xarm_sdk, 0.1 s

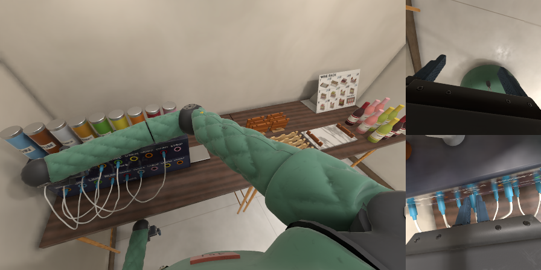R 614 387 1003, 50 0 -87, 0 -100 0, 13. L 439 243 429, 0 0 -100, 0 -100 0, 110. Base. Camera 137 -18 1610, 66 -19 -72, -28 -96 0
right.set_servo_cartesian([614.0, 386.9, 1003.0, -180.0, -30.0, 0.3])
right.set_gripper_position(98)
left.set_servo_cartesian([439.3, 243.4, 428.6, 180.0, 0.1, 0.0])
left.set_gripper_position(850)
base.move(0.0, 0.0, 0.0)

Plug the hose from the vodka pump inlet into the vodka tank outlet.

right.set_servo_cartesian([618.9, 386.9, 1004.2, -179.9, -30.3, 0.3])
right.set_gripper_position(0)
left.set_servo_cartesian([439.5, 243.4, 428.4, 180.1, 0.1, 0.0])
